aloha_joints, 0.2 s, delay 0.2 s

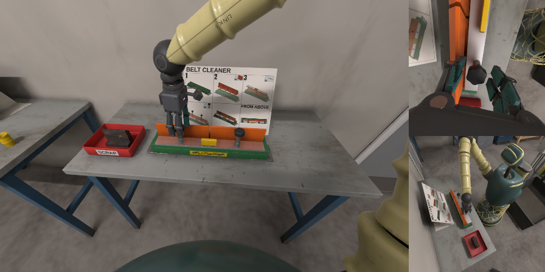R joints 150 13 46 115 144 57 171, 575 38 942, 0 0 -100, -94 35 0, 56. Torso joints 430. Camera 134 -9 1286, 74 -7 -67, -10 -99 0
[2.617, 0.234, 0.802, 2.006, 2.506, 0.996, 2.981, 0.50, 0.430]

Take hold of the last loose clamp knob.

[2.602, 0.247, 0.822, 2.004, 2.483, 1.013, 2.908, 0.51, 0.430]
